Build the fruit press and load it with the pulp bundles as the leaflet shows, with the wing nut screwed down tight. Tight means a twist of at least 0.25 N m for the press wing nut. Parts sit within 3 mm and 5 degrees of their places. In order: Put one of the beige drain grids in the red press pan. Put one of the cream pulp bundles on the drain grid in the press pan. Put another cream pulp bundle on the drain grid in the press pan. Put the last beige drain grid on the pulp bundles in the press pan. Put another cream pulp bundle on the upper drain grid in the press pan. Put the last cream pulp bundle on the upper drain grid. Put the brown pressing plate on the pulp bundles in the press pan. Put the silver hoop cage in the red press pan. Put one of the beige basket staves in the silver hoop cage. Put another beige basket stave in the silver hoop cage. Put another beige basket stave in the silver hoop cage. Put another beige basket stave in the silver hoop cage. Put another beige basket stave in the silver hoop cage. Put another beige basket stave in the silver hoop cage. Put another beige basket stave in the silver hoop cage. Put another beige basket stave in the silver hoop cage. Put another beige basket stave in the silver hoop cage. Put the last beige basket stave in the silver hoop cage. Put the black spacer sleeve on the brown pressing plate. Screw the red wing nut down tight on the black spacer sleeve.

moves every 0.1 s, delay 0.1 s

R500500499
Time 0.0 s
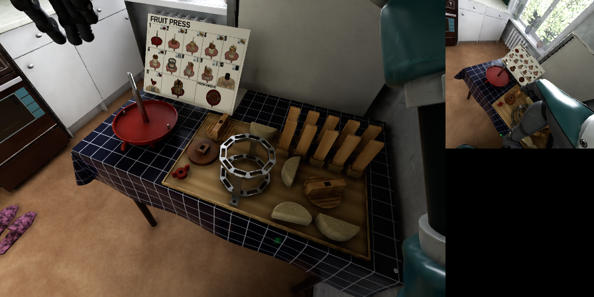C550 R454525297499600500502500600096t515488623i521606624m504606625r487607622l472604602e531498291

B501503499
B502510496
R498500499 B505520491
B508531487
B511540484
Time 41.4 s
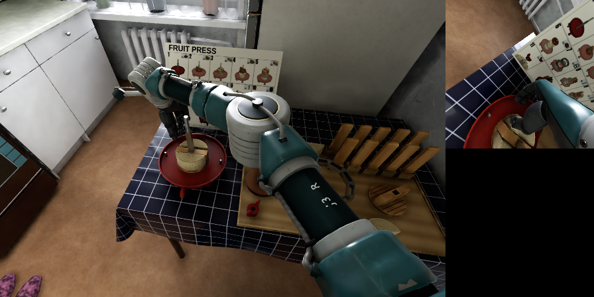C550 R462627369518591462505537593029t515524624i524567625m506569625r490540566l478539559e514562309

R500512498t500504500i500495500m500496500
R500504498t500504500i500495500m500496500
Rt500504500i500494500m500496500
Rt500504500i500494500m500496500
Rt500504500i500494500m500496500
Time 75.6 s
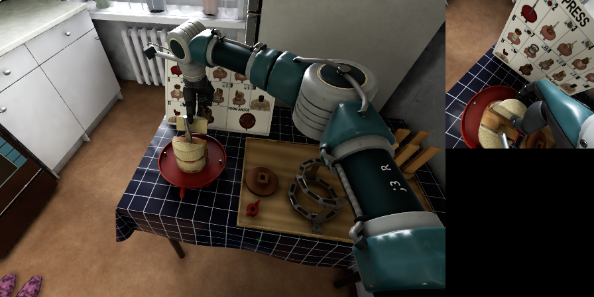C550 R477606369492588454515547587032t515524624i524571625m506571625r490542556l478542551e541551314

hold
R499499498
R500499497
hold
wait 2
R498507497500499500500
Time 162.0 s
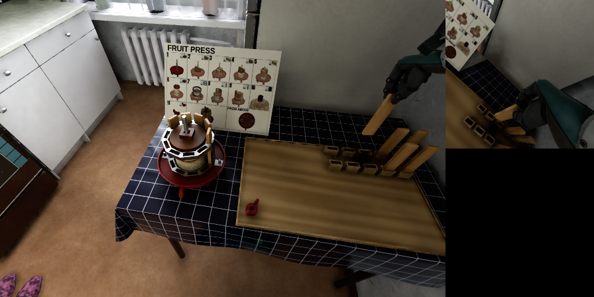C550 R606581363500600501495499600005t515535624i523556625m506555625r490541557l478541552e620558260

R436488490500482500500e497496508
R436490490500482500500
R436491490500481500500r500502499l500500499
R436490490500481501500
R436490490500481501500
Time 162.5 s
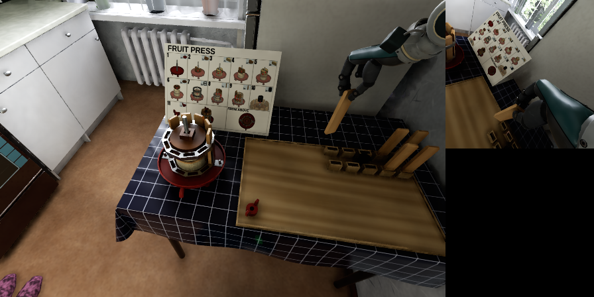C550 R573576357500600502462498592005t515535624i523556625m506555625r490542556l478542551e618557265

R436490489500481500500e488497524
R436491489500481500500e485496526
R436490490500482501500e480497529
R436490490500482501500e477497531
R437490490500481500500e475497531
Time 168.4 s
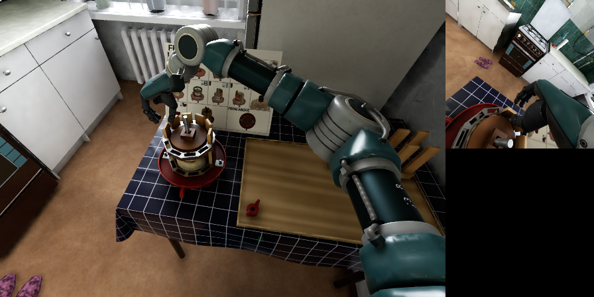C550 R460593356497600501401497513022t514528625i523564626m506565626r490541560l478540554e553565313

R555491497500514500500r500500502l500500502
R565504496500516500500r500500502
R565506495500517500500e557504477
R563508495499517499500r500500502l501500501e555503472
R562508495499516499500e549504470
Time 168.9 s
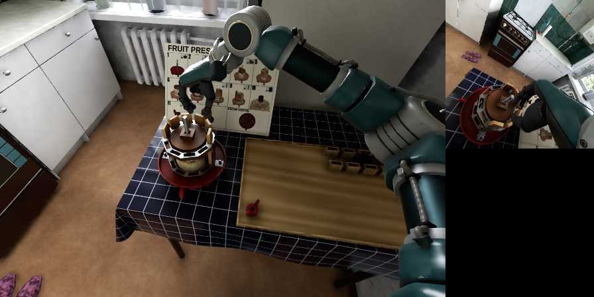C550 R487587355497600502407497537023t515528625i523565626m506566625r490541565l478539558e578562305

R562508495500516499500e547504466
R563508495500517499500e543504464
R563507496499517499500e540501462
R563507496499516500500
R563507496500516500500
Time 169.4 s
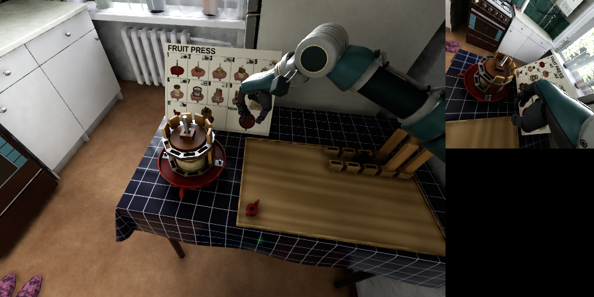C550 R522591353499600502423497564023t515528625i523565626m506566625r490541566l479539559e603563287

R563507495500516499500
R563507495499516499500
R563508495499517499500e521496460
R563507496500517500500e518493461
R563507496500516500500
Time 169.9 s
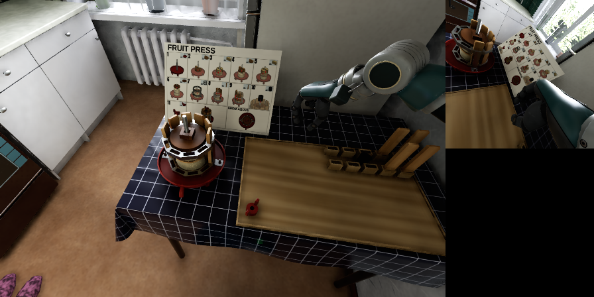C550 R557595352499600502446498584023t515528625i523565626m506566625r490541566l479539559e618563265

R563507496500516499500
R563507495500517499500
R563507495500517499500
R563507496499517500500
R563507496500517500500
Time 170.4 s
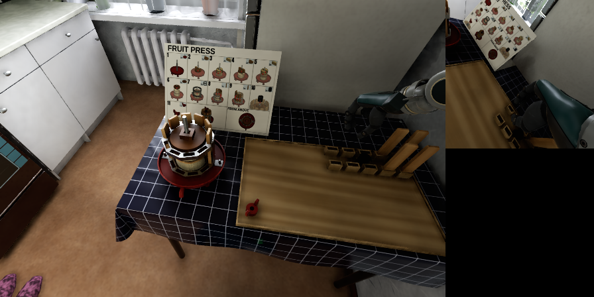C550 R591600350500600502474498597023t515528625i523565626m506566625r490541566l479539559e624561248

R563507496500516499500
R562507495500516499500
R558507496500515499500
R543509497500512499500
R526511497500508499500
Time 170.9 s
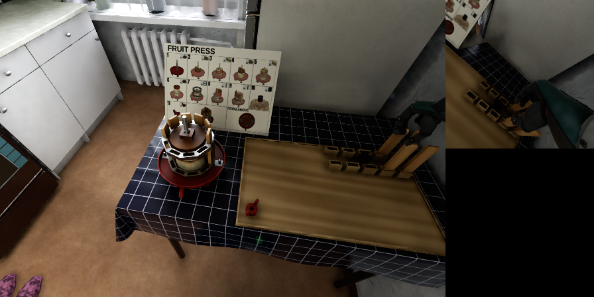C550 R625604348500600501504499600023t515528625i523565626m506566625r490541566l479539559e625559241

R511508498
hold
hold
hold
R499499499
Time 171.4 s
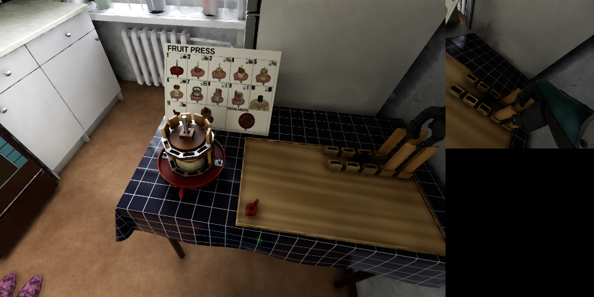C550 R633607348501600501511499599023t515528625i523565626m506566625r490541566l479539559e625560241

hold
R499498499
hold
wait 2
R498506499t500506500i500494500m500496500
R498513499500500501500
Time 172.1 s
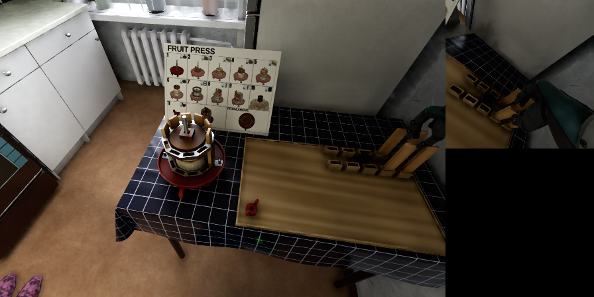C550 R633607348501600501511499599022t515528625i523565626m506566625r490541566l479539559e625560241

R498516499t500506500i500493500m500496501
R499514499t500505499i500493499m500495500
R499508499t500505500i500493500m500495500
Rt500501500i500498500m500494500
R498500499m500495500
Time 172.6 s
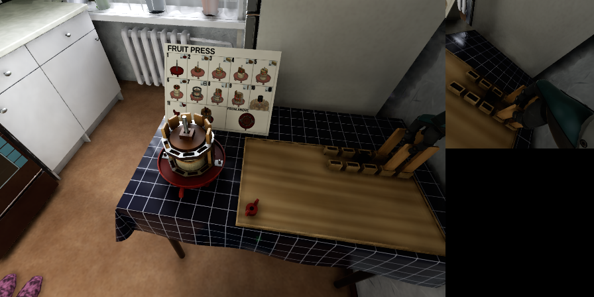C550 R633614348500600501511499599008t514534625i524556627m506558625r490541566l479539559e625561241

Rt501503500i500498499m500499500
Rt501512497i499492498m500497498r500500499
Rt502520493i498489496m500494496r500500497l500500497
Rt503524490i497486495m500490495
Rr500500497
R499497499m499491495r500500497l501501498
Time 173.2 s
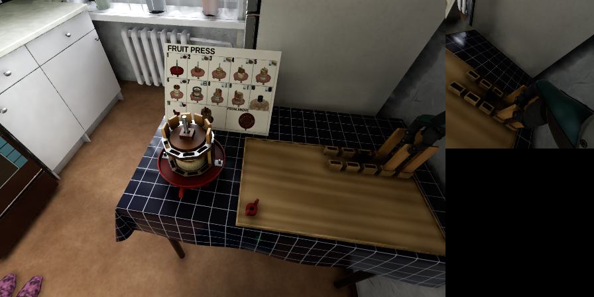C550 R633614348500600501511499599005t515536625i525555626m507556625r490541564l479539557e625561241

R499485498l501501498
R497470499500499500500r500500497l500501498
R487457498500495499500
R473453497500490499500r500500497l500500498
R455464496500483500500
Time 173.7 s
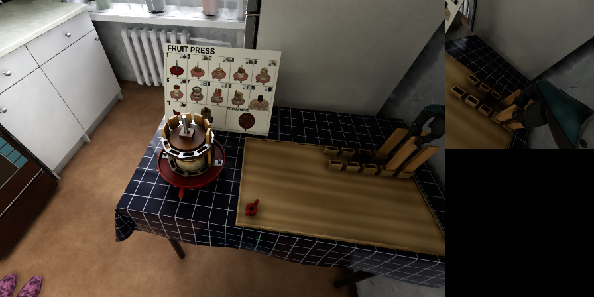C550 R631603348500600501508499600004t514536624i525554626m507556625r490541560l479541554e625559241

R442478496500477501500m499490495r500501497l500501498e501497503
R435486496500474500500e500498506
R434488495500473500500e499499511
R433489495500473501500r499501499l500501499
R433488495500474501500
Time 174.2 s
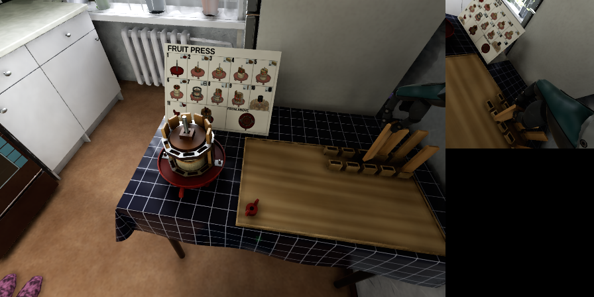C550 R601591346501600502468499595004t514536624i525554626m507556625r491542557l478541552e625558244

R433488495500474501500
R434488495500474501500
R434488495500474500500
R434488495500474500500
R434487495500474501500t505523491r500501500e483500540
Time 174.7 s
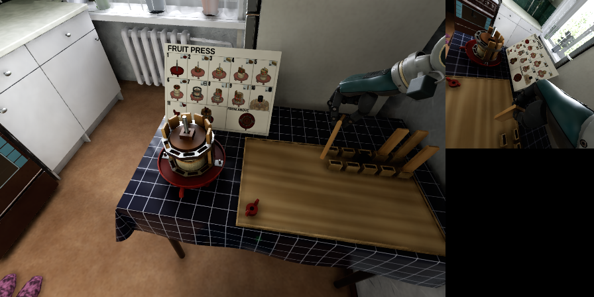C550 R566585343500600502427499568004t514536624i525554626m507557625r490542556l478542551e621560258

R434488494500474501500e479500542
R435488494500474501500e475501543
R435488495500474500500e469499546
R434487495500474500500e464497546
R434488495500474501500e460497544
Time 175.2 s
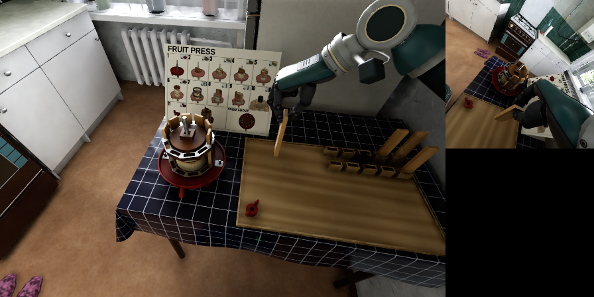C550 R531579340499600502403498526004t514536624i526554626m507556625r490543556l478542551e608560282

R435488495500474501500
R435488495500474500500i495487494
R434488495500475501500
R434490497501476501500e440492532
R439493501501479501500
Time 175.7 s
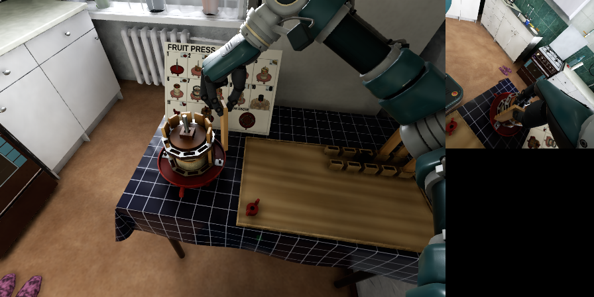C550 R496571338498600500403498478004t514536624i524554626m506556625r490543556l478542551e581556304

R444497506500484500500
R450504513500490500500
R455507518
R465510517501499501500e461496505
R475510513e473496502
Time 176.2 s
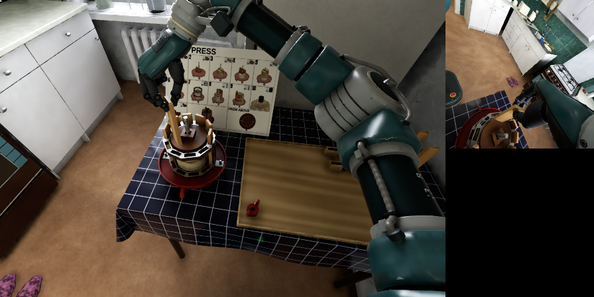C550 R468573343498600500411498454004t514536624i523555626m506556625r490543556l478542551e550554314

R488507507e486499501
Re494500500
hold
R500499499
R499500499
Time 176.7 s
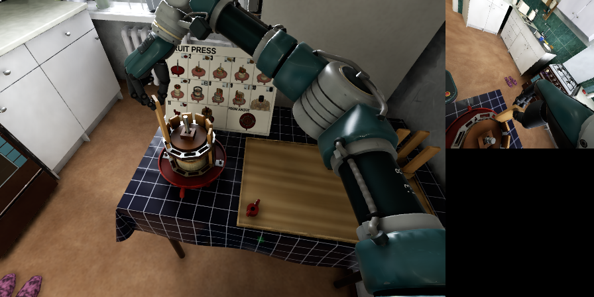C550 R461575347497600500412497453004t514536624i523555626m506556625r490543556l478542551e543553314

R499502498498503499500
R499506498497505498500
R499509498
R499510499499501500500
R499507499
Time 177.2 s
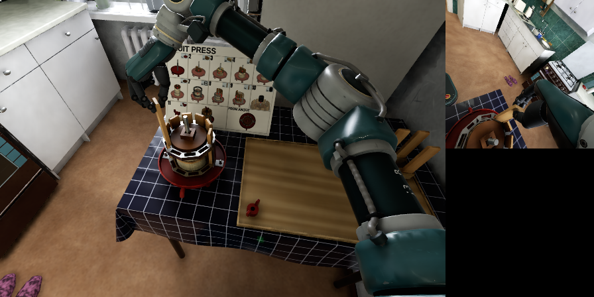C550 R461577346498600498410497457004t514536624i523555626m506556625r490543556l478542551e544554314

hold
hold
hold
R500499499
R500495499
R499491499
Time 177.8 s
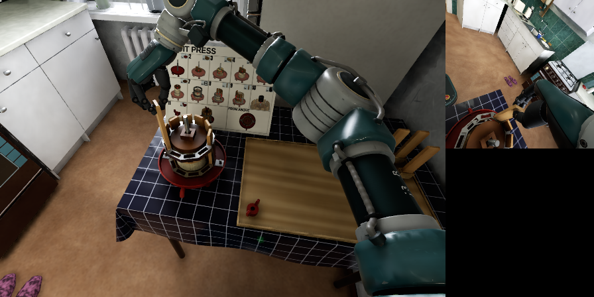C550 R461578346498600497409497458004t514536624i523554626m506556625r490543556l478542551e544555314

R499489498
R499492498
hold
hold
hold
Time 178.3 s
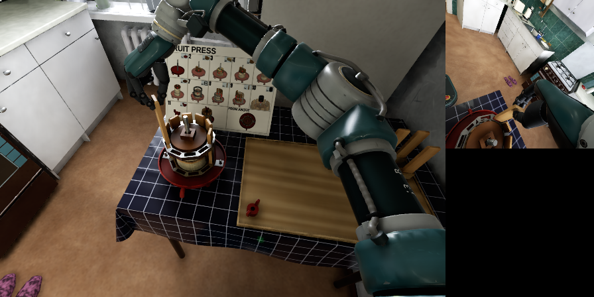C550 R461575346498600497409497458004t514536624i523554626m506556625r490543556l478542551e543553314

hold
R500503498501504500500
R501507497501508501500t506523491i498487495
R502511498501507501500
R501511498
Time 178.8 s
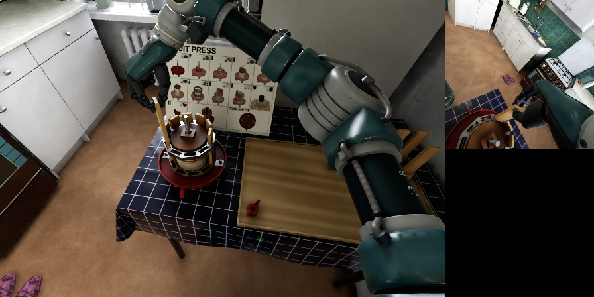C550 R461577346497600498407496464004t515536624i525554626m506556625r490543556l478542551e546554314

R499507499
hold
hold
R499500500
R499496499
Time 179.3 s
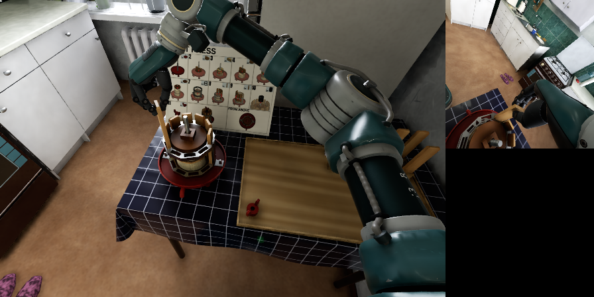C550 R461578346496600498406496465004t515536624i526554626m507556625r490543556l478542551e548556314

R499492499
R499489498
R499492498
hold
hold
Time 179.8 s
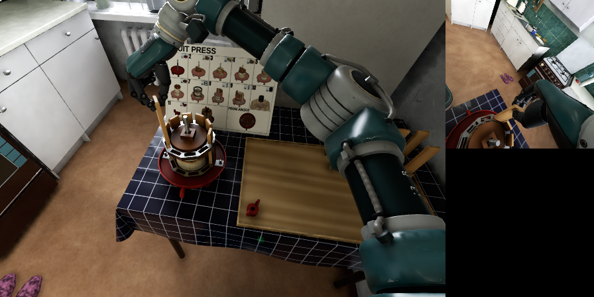C550 R462575346497600498406496465004t515536624i526554626m507556625r490543556l478542551e547554314

hold
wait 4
R497503500499497499500
R494507501499495499500
R495510500
R498511499
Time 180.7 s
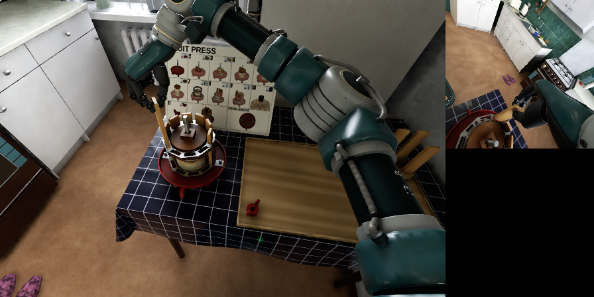C550 R460577346498600497408497461004t515536624i526554626m507556625r490543556l478542551e544554314

R500507499
hold
hold
R499513499e502504500
R500527499
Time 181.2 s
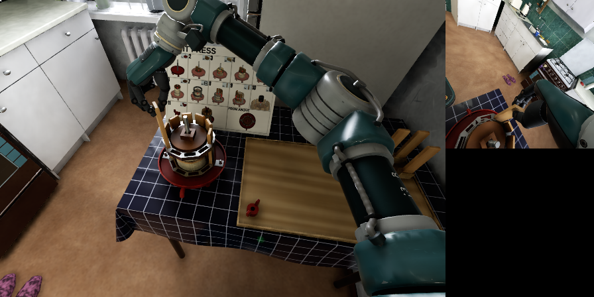C550 R460580347498600497408497461004t515536624i526554626m507556625r490543556l478542551e544556314

R501537499
R501540499
R500536498
R500528498
R500522499
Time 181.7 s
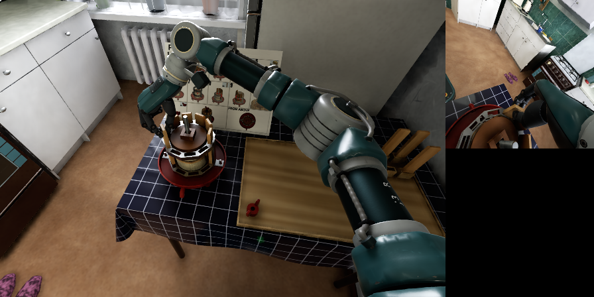C550 R461599346498600497408497461004t515536624i526554626m507556625r490543556l478542551e547566313

R500517499e500507499
R499510499i495486494e499502500
hold
hold
hold
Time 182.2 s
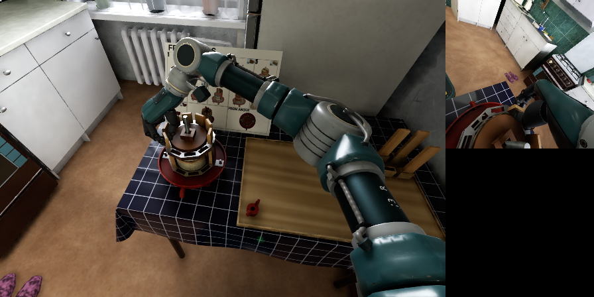C550 R461605347498600497408497461004t515536624i524555626m506556625r490543556l478542551e547569313

Rt503512497i498493498m499495498
R500499499t501500500i501500500m500499500
Rt500499500i500501500m500501500
R499498499t500499500i500501500m500502500
R499497499t500499499i499502499m500502499
R499494499t500498500i500503500m500503500
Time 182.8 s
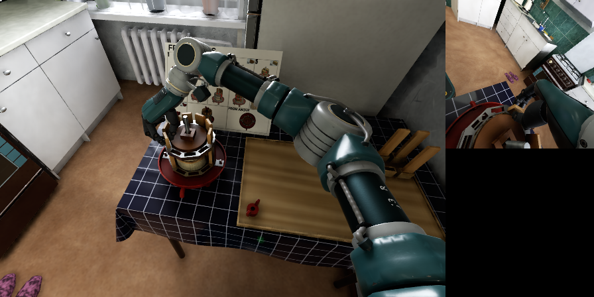C550 R461605347498600497408497461009t515534625i525556627m506558625r490543556l478542551e547569313

R499484499t500493499i500511499m500508500r500499502l501498502
R500471499t500494500i500508500m500506501r500498506l500499503
R505459499500502500500t500497500i499505499m500504500r500499505l501498505
R514455500500505500500r500499503l500499503e512476501
R535470502500511500500r500500502e536486496
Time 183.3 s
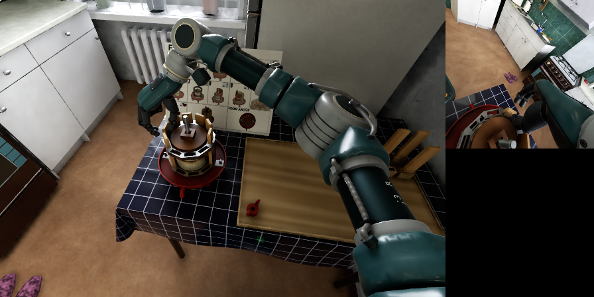C550 R462593347498600497407497462023t515528624i524565626m506565625r490541561l478541554e548564314

R555491504500518499500r500500502l500500502e557501489
R565505504500522499500r500500502e566507482
R564508504500522500500r500500502e563507477
R563508504500522500500r500500502l500500502
R562509504500522499500
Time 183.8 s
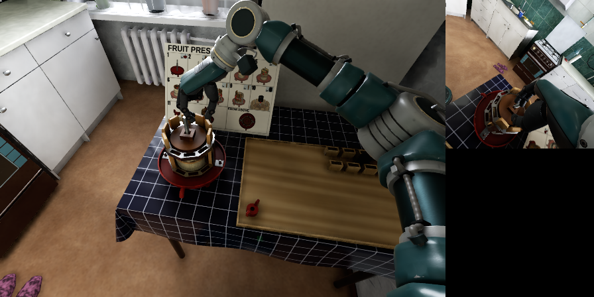C550 R489587349497600499400497493022t515528624i524565625m506565625r490541564l478540557e575562307

R562508504500522499500r500499501
R562509504500522499500r500499501l501499501e545503464
R563508504500522499500e541499463
R563508504500521499500e536499463
R563508505500521499500e532500462
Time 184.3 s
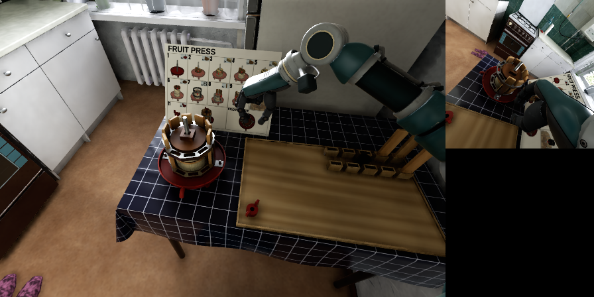C550 R523592352497600500406498534022t515528624i524565625m506565625r490540566l479539560e601564289

R562508505500522500500
R562508505500522499500
R562508504500522499500
R563508505500522499500
R563508505500522499500
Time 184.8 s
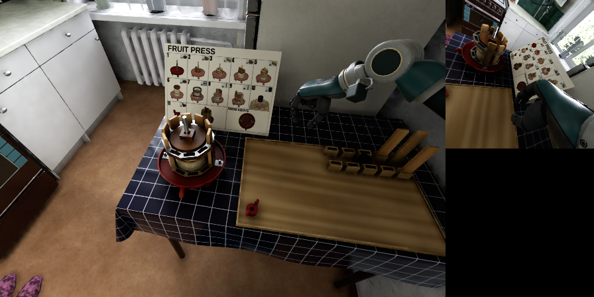C550 R557597356498600501427498569022t515528624i524565625m506565625r490540566l479539560e615564270

R563508505500522499500
R562508504500522499500e509495479
R562508504500522499500e507495482
R563507505501522499500e505496487
R563508505500521499500
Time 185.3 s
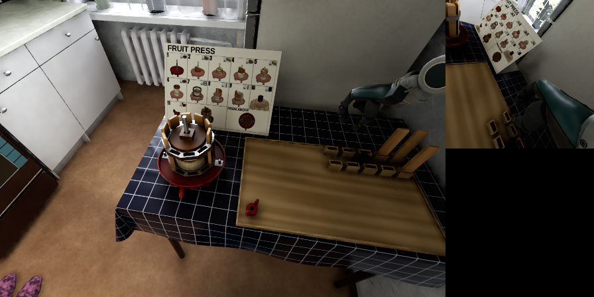C550 R592601359499600501461499592022t515528625i524565625m506565625r490540566l479539560e621562258

R562507505500522499500
R561508504500522499500
R558507504500520499500
R547505503500516499500
R532503503500512499500
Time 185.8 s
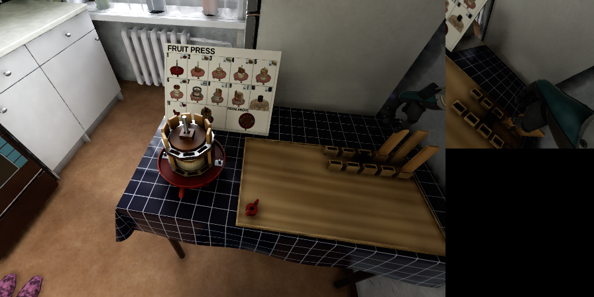C550 R626606362499600501500499600022t515528624i524565625m506565625r490540566l479539560e621562256

R516501501
R504499500501502499500
R498499499
hold
R498501499t500503500i500498500m500497500
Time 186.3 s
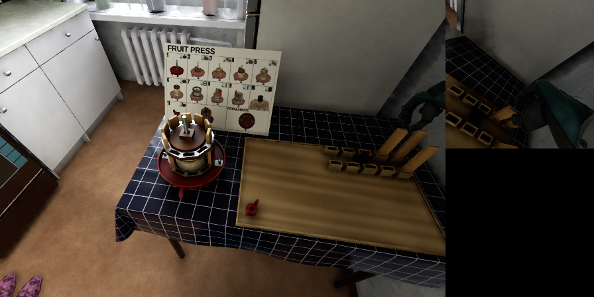C550 R635607363500600501511499599022t515528624i524565625m506565625r490540566l479539560e621563257

R498507499t500505500i500496500m500495500
R497513499499500499500t500505500i500496500
R497516499t500505500i500496500m500495500
R498514499t500505500i500496500m500495500
R499508499t500505500i500496500m500495500
